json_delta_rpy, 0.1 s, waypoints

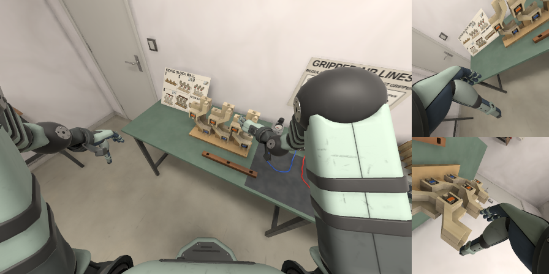R 598 -193 300, 86 -33 -38, 37 93 3, 81, tips 12 -7 104, 18 88 105, 3 87 105, -11 88 102. L 419 334 329, 0 0 -100, -100 0 0, 79, tips 13 7 104, 17 -85 105, 3 -85 106, -11 -86 102. Base. Camera 133 2 728, 67 1 -75, 2 -100 0

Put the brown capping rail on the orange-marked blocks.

{"right": {"position": {"x": -27.5, "y": 3.7, "z": 1.4}, "rotation": {"roll": 6.9, "pitch": 9.6, "yaw": -3.9}, "thumb": {"thumb_x": -0.2, "thumb_y": -0.4, "thumb_z": -0.3}, "index": {"index_x": -0.3, "index_y": -0.3, "index_z": 0.3}, "middle": {"middle_x": 0.0, "middle_y": 0.3, "middle_z": 0.0}, "ring": {"ring_x": 0.0, "ring_y": 0.1, "ring_z": -0.1}}, "left": {"position": {"x": 0.5, "y": 0.6, "z": -0.2}, "grip": 0.99, "thumb": {"thumb_x": -0.1, "thumb_y": 0.7, "thumb_z": 0.5}, "index": {"index_x": -0.1, "index_y": -1.0, "index_z": 0.3}, "middle": {"middle_x": 0.0, "middle_y": 0.1, "middle_z": 0.0}, "ring": {"ring_x": -0.1, "ring_y": 0.0, "ring_z": 0.0}}, "base": {"forward": 0.0, "left": -0.2, "turn_left": 0.0}}
